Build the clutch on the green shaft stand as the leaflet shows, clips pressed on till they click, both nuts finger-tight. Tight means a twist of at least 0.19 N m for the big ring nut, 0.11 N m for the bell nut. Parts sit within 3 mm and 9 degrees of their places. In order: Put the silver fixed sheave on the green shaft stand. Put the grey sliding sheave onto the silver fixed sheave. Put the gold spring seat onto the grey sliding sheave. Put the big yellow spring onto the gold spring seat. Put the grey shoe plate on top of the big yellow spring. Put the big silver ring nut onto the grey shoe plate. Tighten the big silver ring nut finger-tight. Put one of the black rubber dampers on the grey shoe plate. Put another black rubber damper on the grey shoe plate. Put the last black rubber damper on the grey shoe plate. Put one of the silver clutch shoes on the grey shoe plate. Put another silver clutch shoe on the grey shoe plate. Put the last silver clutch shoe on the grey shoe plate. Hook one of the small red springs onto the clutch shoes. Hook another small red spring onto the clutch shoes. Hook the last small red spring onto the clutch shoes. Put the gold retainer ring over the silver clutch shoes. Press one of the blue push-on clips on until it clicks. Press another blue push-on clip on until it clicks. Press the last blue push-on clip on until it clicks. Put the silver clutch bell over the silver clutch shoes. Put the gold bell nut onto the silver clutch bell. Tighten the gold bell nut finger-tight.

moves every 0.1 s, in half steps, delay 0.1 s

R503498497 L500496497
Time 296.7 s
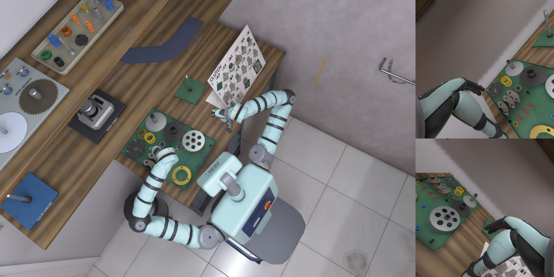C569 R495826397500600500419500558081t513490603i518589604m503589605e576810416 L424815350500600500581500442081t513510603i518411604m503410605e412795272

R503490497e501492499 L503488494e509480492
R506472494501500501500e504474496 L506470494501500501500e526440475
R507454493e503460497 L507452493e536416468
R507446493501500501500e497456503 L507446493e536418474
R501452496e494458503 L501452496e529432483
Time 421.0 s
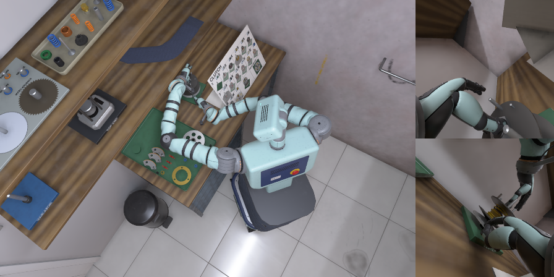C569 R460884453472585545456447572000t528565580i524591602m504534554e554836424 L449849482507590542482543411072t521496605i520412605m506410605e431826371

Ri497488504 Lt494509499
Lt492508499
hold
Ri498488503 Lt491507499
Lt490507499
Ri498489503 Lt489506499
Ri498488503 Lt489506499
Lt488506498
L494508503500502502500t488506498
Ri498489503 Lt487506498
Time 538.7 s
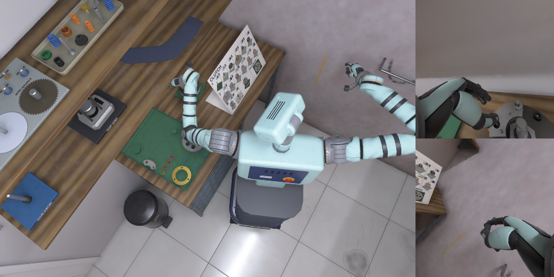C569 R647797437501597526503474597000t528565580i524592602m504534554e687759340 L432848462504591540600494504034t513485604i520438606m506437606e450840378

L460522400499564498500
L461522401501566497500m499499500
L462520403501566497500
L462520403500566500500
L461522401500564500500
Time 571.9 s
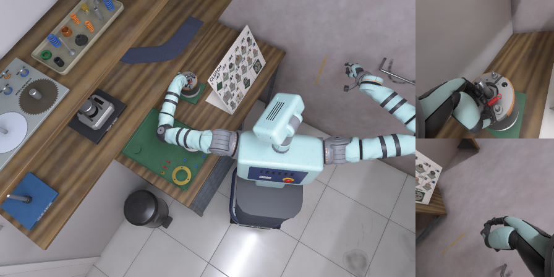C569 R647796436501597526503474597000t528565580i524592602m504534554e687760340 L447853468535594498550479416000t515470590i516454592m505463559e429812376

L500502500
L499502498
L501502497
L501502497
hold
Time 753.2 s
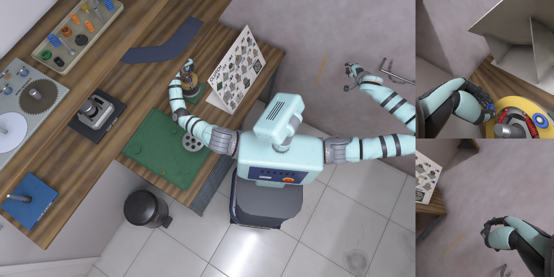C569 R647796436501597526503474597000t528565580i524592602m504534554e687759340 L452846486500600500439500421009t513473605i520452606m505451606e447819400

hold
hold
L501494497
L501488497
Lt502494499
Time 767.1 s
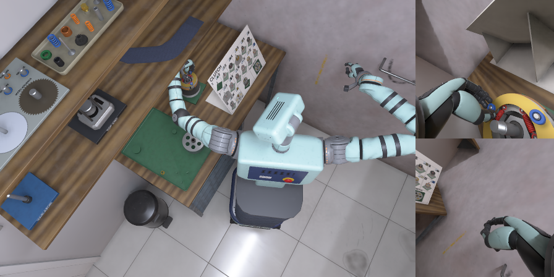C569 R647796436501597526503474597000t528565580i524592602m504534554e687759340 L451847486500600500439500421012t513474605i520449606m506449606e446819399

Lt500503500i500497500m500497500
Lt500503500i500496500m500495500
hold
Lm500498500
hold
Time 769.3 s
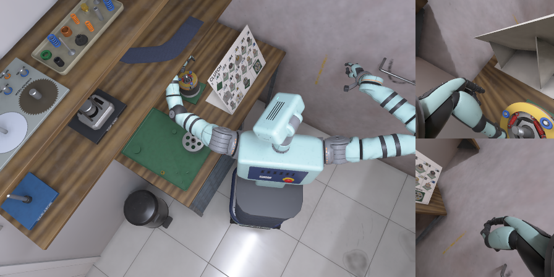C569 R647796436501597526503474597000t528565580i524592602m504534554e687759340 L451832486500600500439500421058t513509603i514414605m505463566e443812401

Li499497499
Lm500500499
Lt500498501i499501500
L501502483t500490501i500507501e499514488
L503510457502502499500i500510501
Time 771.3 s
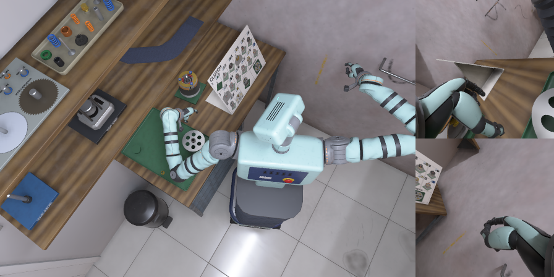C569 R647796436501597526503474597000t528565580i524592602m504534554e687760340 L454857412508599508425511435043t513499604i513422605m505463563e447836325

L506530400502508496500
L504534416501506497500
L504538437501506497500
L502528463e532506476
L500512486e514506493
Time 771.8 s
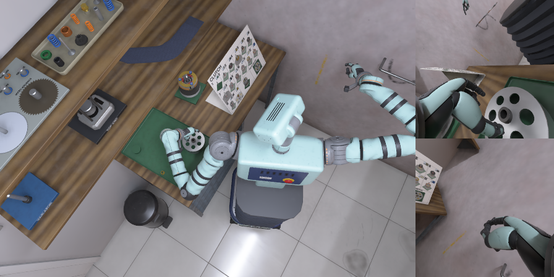C569 R647796436501597526503474596000t528565580i524592602m504534554e687760340 L455867390511599509422515440043t513499604i513422605m505463563e459837309

Le501502502
hold
hold
hold
hold
L500498500
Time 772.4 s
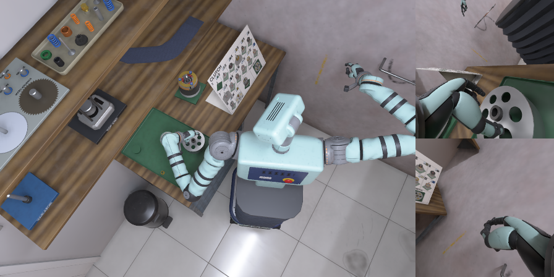C569 R647796436501597526503474597000t528565580i524592602m504534554e687760340 L455868389511599509421514440043t513499604i513422605m505463563e459837309

L498498501
hold
hold
L500502500
L499518498
L499532498
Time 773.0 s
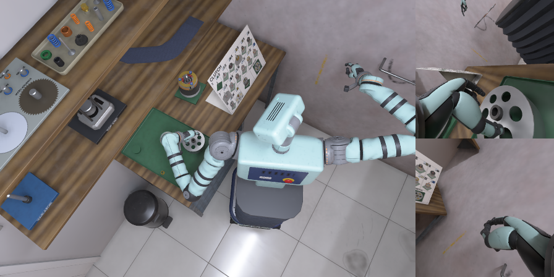C569 R647796436501597526503474597000t528565580i524592602m504534554e687760340 L455869389511599509421514440043t513499604i513422605m505463563e460838309

L497534499
L500528500498502501500
L500516500
hold
hold
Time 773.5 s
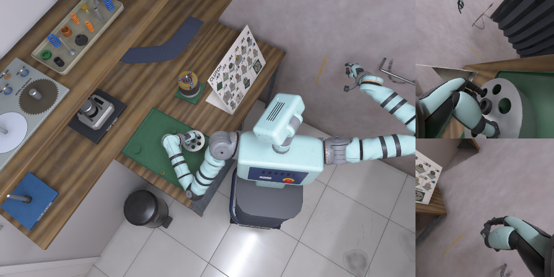C569 R647796436501597526503474597000t528565580i524592602m504534554e687760340 L454876389511599508421514440043t513499604i513422605m505463563e462840310

Lt500496500i500503500
Lt500491500i500509500
Lt500487500i500512500
Lt500489500i500512500
Lt500490500i500512500
Lt501499500i500503500
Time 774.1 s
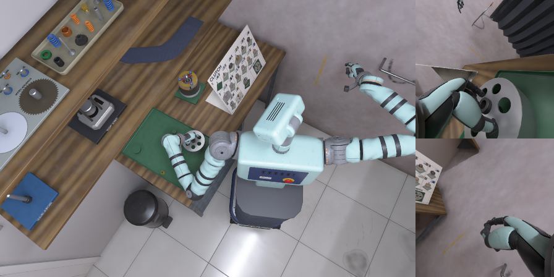C569 R647796436501597526503474597000t528565580i524592602m504534554e687760340 L454876389511599508421514440028t512489604i513434605m505463563e462840310

Lt501492499i501509498m500500498
Lt502484497i502517496m500500497
Lt502481497i502519496
Lt502479496i502521495m500500497
Lm500500497
Lt501487498i501514497
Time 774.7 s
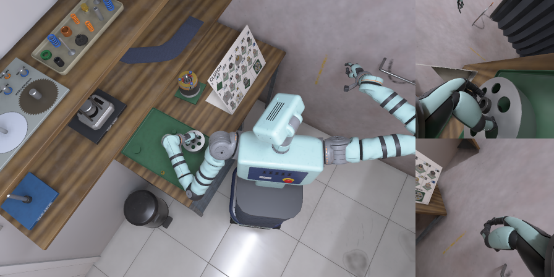C569 R647796436501597526503474597000t528565580i524592602m504534554e687760340 L454877389511599508421514440024t513486604i514436605m505463558e463840311

Lt500492500i500509499m500500497
hold
Lm500500497
hold
Lt501488498i501512498m500500498
L500494500t501490499i501510499m500499498
hold
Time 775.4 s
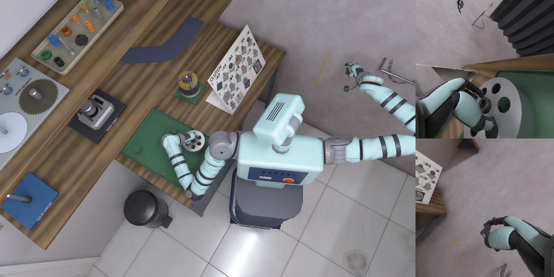C569 R647796436501597526503474597000t528565580i524592602m504534554e687760340 L454876389511599508421514440026t513487604i513435606m505462553e463840311

L500492500
hold
Lt500490499i500511498
Lt501487498i501513497
L500482500500498500500t501484497i501516496
L501462504t501482497i502518496e489490498
L499446517500494500500t501481496i502520495
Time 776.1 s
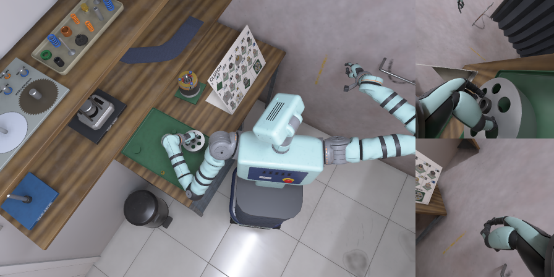C569 R647796436501597526503474597000t528565580i524592602m504534554e687760340 L454874390511599508421514440025t513487604i513436605m505462553e461839310

L497436538500488500500t501480496
L494434557500482500500i502520495
L494432571500478500500e458500545
L493428577502474499500e457500555
L493426579503474501500e451490557
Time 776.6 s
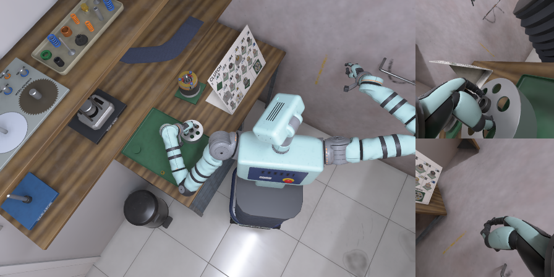C569 R647796436501597526503474597000t528565580i524592602m504534554e687760340 L453858404510599509431513429022t513484604i514437605m505462553e450837320

L493428579501474502500
L493428579500474500500
L493426579503474501500
L493426579503474501500e459474575
L495430575503476501500e463472575
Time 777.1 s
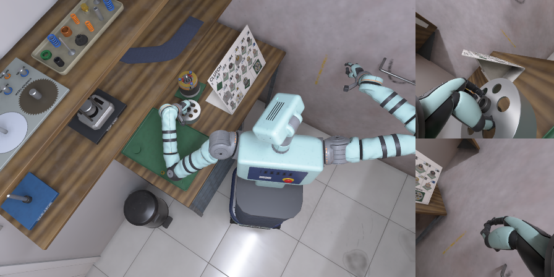C569 R647796436501597526503474597000t528565580i524592602m504534554e687760340 L451840426507599511451513414022t513484604i514437605m505462553e436830340

L494432571503476501500
L494440559503478501500
L495450547501484502500
L497466528501490502500
L499480510
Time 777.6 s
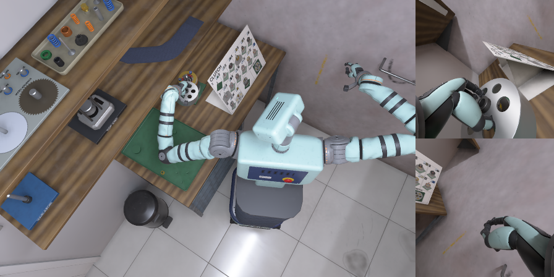C569 R647796436501597526503474597000t528565580i524592602m504534554e687760340 L449826444504599512467513406021t513484603i514437605m505462553e429820354

hold
Lt502484497
hold
hold
hold
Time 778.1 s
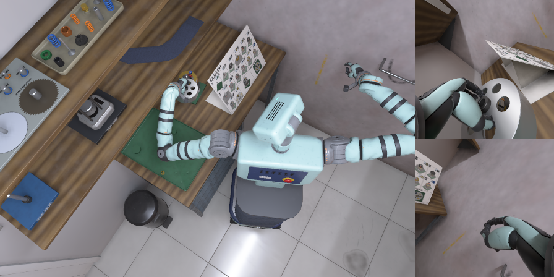C569 R647796436501597526503474597000t528565580i524592602m504534554e687760340 L449826444504599513468514406021t513484604i514437605m505462553e429820355

L504494495
hold
L502494496
hold
hold
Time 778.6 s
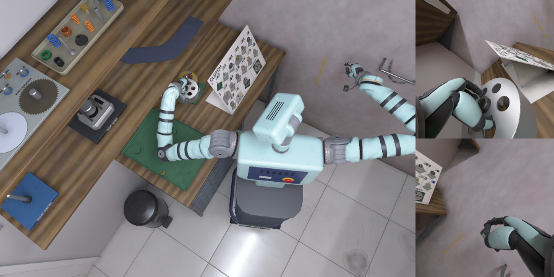C569 R647796436501597526503474597000t528565580i524592602m504534554e687760340 L449826444504599513468514406021t513484604i514437605m505462553e429821354

L501492516502500499500
L497494536502500496500e504506536
L496496551502500496500
L495496561503500498500
L494494567505498497500
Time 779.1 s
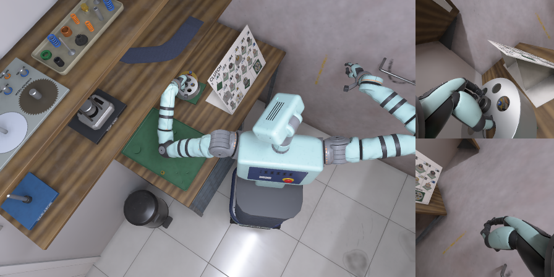C569 R647796436501597526503474597000t528565580i524592602m504534554e687760340 L449827454507599514469515406021t513484604i514437605m505462552e431821364

L494494567504498495500
L493496565505500497500e519506562
L493494562505500497500
L498494554505500497500
L499494542
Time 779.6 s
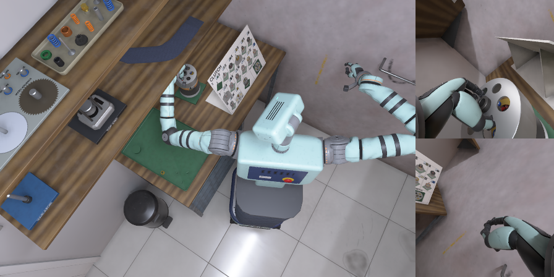C569 R647796436501597526503474597000t528565580i524592602m504534554e687759340 L447828472511598516470519407021t513484604i514437605m505462552e435821380

L499492520
L499492503
L502504496
L502516496502500499500
L502522496
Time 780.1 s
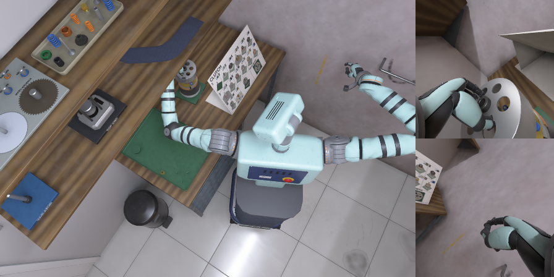C569 R647796436501597526503474597000t528565580i524592602m504534554e687759340 L446830477511598518470521407021t513484604i514437605m505462552e437823382

L502522496
L503520498
L501516497
L502506496
L502496496
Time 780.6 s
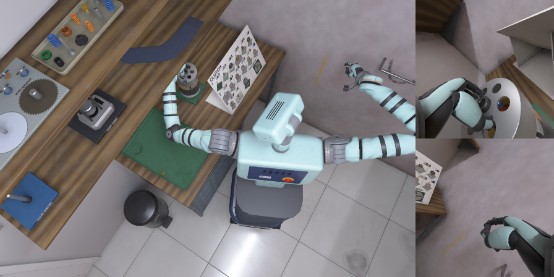C569 R647796436501597526503474597000t528565580i524592602m504534554e687759340 L446838477512598518470521407021t513484604i514437605m505462552e438826380

hold
hold
hold
hold
L502490496
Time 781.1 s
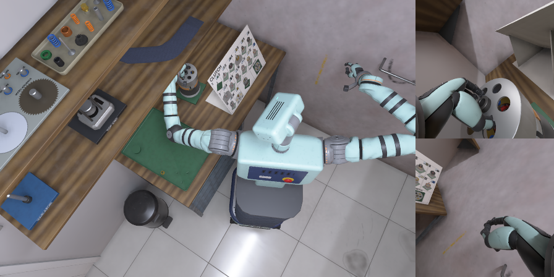C569 R647796436501597526503474597000t528565580i524592602m504534554e687759340 L446838477512598518470521407021t513484604i514437605m505462552e438826380

L502488496
hold
hold
hold
L502498496499500498500
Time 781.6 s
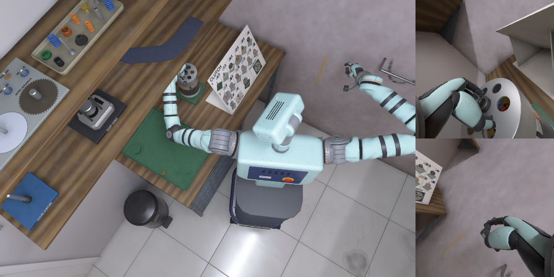C569 R647796436501597526503474597000t528565580i524592602m504534554e687759340 L446838477512598518470521407021t513484604i514437605m505462552e438826380

L502502496498500497500
hold
L501494497
L501500497
L502506496
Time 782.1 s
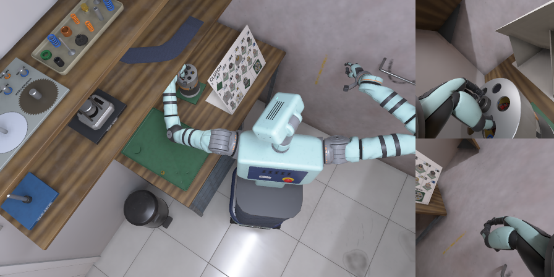C569 R647796436501597526503474597000t528565580i524592602m504534554e687759340 L446839477513598517470520407021t513484604i514437605m505462552e439827380

L501510494
L502508496
L501502497
hold
hold
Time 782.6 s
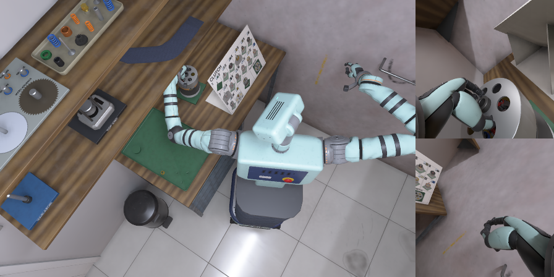C569 R647796436501597526503474597000t528565580i524592602m504534554e687759340 L446843477513598517470520407021t513484604i514438605m505462552e440828380

L502490496
L502492496e508506504
L502498496e509508503
L503504498e506506501
L503506498e504506499
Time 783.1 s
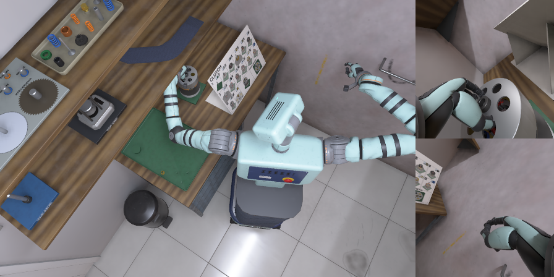C569 R647796436501597526503474597000t528565580i524592602m504534554e687759340 L446844477513598517470520407021t513484604i514438605m505462552e441830380

L502506496e504506499
L502506496e503506498
L502506496e503506498
L502500496e503502501
L502496496500500500500e502500499
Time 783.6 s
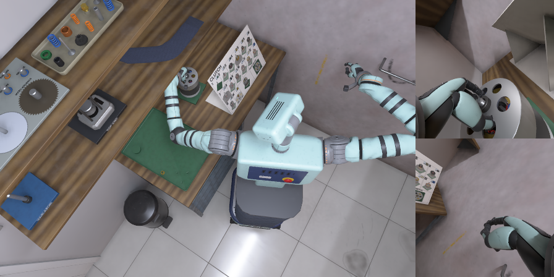C569 R647796436501597526503474597000t528565580i524592602m504534554e687759340 L447847477513598517470521407021t513484604i514438605m505462552e442831379

hold
hold
L503496498t502488498i501515497
Lt500496499i500505499
Lt500501500i500499500
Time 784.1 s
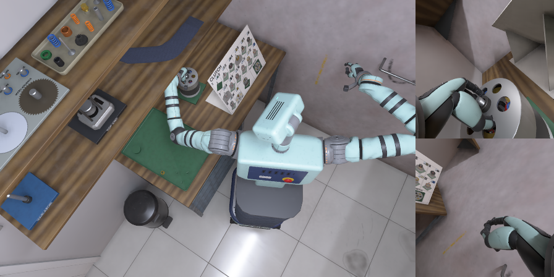C569 R647796436501597526503474597000t528565580i524592602m504534554e687759340 L447848477514598517470521407022t513484604i514437605m505462552e442832379

Lt500501500i500499500
Lt500499500
L502490496t500498500i500501500
L501488494t500501500i500499500
L501486494t500503500i500496500m500500503
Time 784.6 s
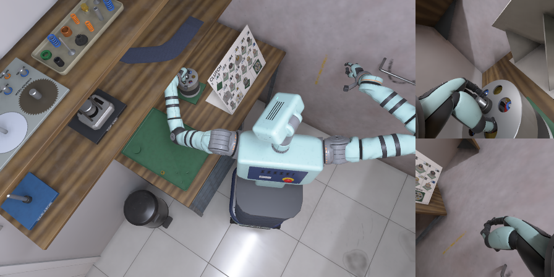C569 R647796436501597526503474597000t528565580i524592602m504534554e687759340 L447848477514598517470521407028t513489604i514433605m505462552e442831379

L501488494m500500504
L502488496t500506501i499492500m500501505
L502490496t500506501i499495500m500501508
L501492497t501505501m500500507
Lt501505500i500498500m500501504
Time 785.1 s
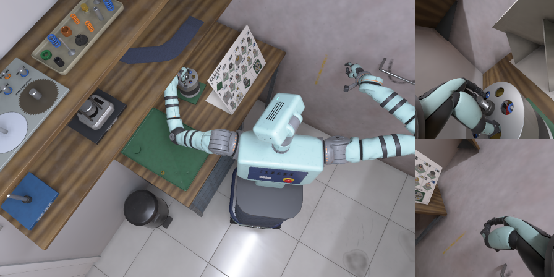C569 R647796436501597526503474597000t528565580i524592602m504534554e687760340 L447846476513598517470521407040t512497605i513426605m505464560e441831379

L502492499t501502500i500498500m500500503
L502486499t500500499i500498500
L502476499t500499500
L501470497t500498500m500500499
L501466497t500499500
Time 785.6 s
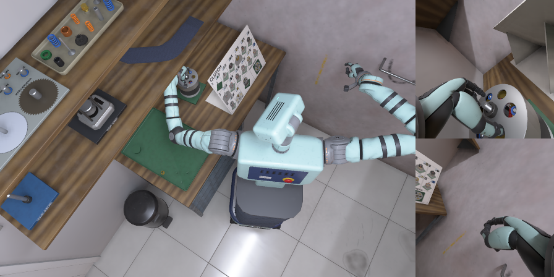C569 R647796436501597526503474597000t528565580i524592602m504534554e687760340 L447842476513598517470521407043t513499604i513424605m505464563e440828380

L501466497
L501478497
hold
hold
hold
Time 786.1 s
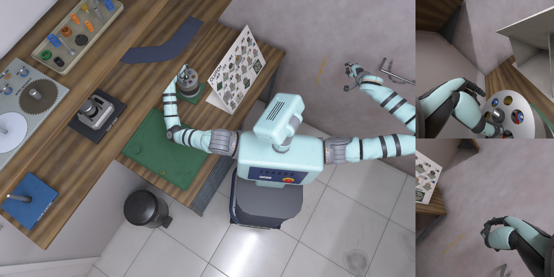C569 R647796436501597526503474597000t528565580i524592602m504534554e687760340 L447838476513598517470521407042t513498604i513424605m505464562e439826380

hold
hold
L499498498
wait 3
L494488477500494500500
L488482453497486499500t500497500i500502500
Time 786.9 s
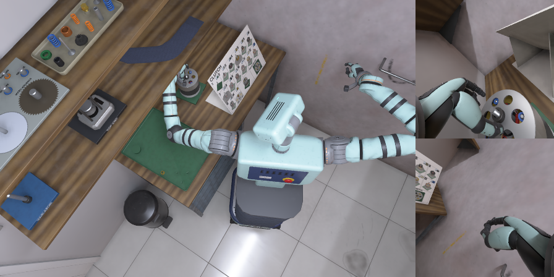C569 R647797436501597526503474597000t528565580i524592602m504534554e687760340 L446837474513598517472520406042t513498604i513424605m505464562e438826378

L483498427497478499500t500492500i500508500
L477518407496474501500t500488500i500512500e491522407
L474526400494472499500t500489500i500511500e499524402
L476528398493470497500t500491500i500505500e506520400
L477528400494470499500t500498500i500505500e513518400
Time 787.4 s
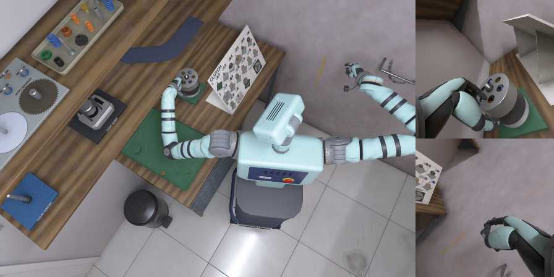C569 R647796436501597526503474597000t528565580i524592602m504534554e687760340 L439841451509598517496517402023t513485604i513436605m505464562e436831354

L474528400493472500500t500499500e519516403
L474528400493470500500t500501500i500502500
L474530400493470500500t501493499i501508499m500500499
L474530400493470500500t500499500i500501500m500499500
L473528398494470499500t500496499i500504499e549508412
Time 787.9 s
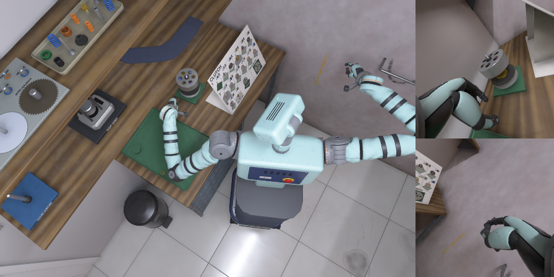C569 R647796436501597526503474597000t528565580i524592602m504534554e687760340 L432850424505599514523512404016t513481604i513442605m505464562e443834327

L473528398494470499500t499501500i499497500m500500501e557508416
L474530400493470500500e559504422
L475530401493470500500e563500429
L474528400493470500500e567498434
L474528400493472500500e568496440
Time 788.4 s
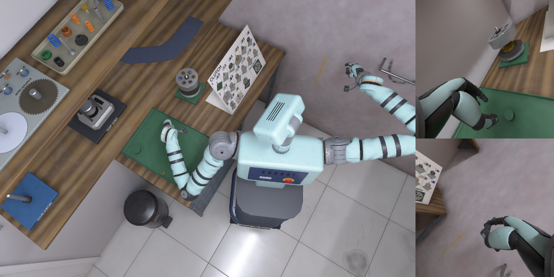C569 R647796436501597526503474597000t528565580i524592602m504534554e687760340 L425857399502599510547508412018t512482604i513440605m505464563e456835310

L474530400494472499500
L475528401494470499500
L473528402493470500500
L473530402493470500500e560494472
L473530402493470500500e559496477
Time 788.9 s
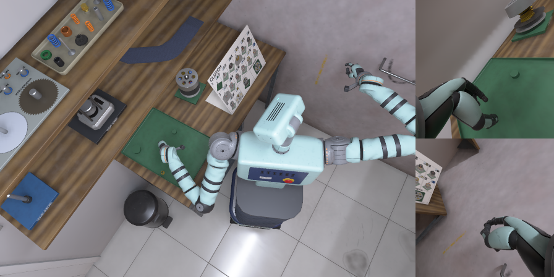C569 R647796436501597526503474597000t528565580i524592602m504534554e687760340 L417866369500600505572503430018t512482604i512440605m505464563e478833294

L473528402493470500500e553494482
L474528404493472500500e543494486
L481534424496476501500
L485536445496482501500
L491522472
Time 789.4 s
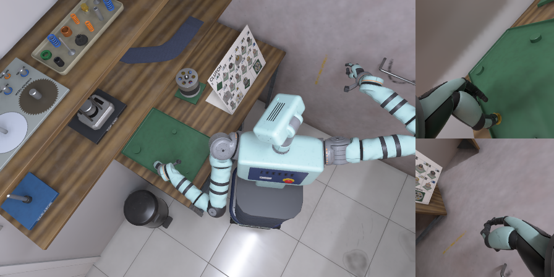C569 R647796436501597526503474596000t528565580i524592602m504534554e687760340 L411874348500600501585501448018t512482604i512440605m505464563e488832291

hold
hold
L499498503500500500500
hold
L500498500
L498498501
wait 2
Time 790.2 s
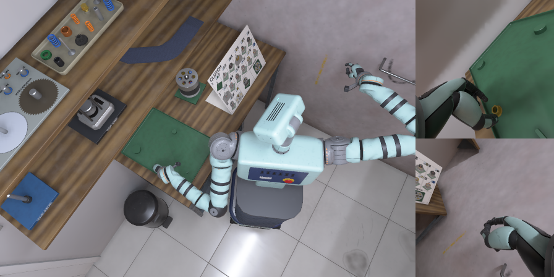C569 R647796436501597526503474597000t528565580i524592602m504534554e687760340 L410876346500600500586500450018t512482604i512440605m505464563e489832291

hold
L498514501500494500500
L497528502500490500500
L497530502
L498524501
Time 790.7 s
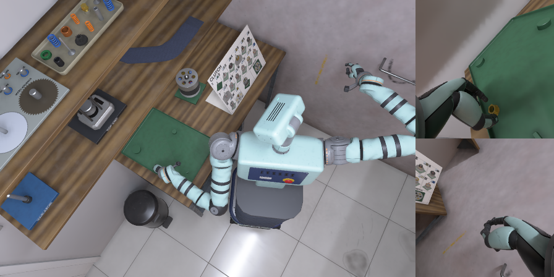C569 R647796436501597526503474597000t528565580i524592602m504534554e687760340 L410881346500600500589500453018t512482604i512440605m505464563e490835293

L501512502
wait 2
Lt500498500i500502500
Lt500496500i500504500
Li500504500
Lt500496500i500504500
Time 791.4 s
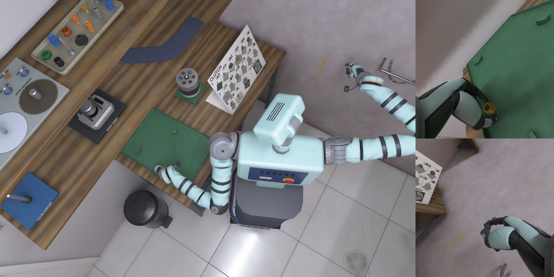C569 R647796436501597526503474597000t528565580i524592602m504534554e687760340 L410883346500600500589500453014t512480604i513442605m505464563e491836294

Li500504500
Lt500497500i500505500
Lt500497500i500505500
Lt500497500i500505500
Lt500497500i501505500
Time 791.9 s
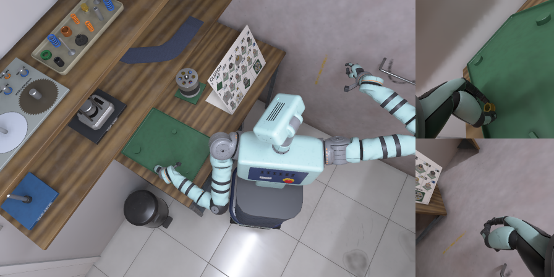C569 R647796436501597526503474597000t528565580i524592602m504534554e687760340 L410883346500600500589500453008t513476604i513447605m505464563e491836294

Lt500499500i500503499
Lt500495499i501506498m500500498
Lt501491497i502509496m500500497
Li501508497
Lt501490497i501509497m500500497
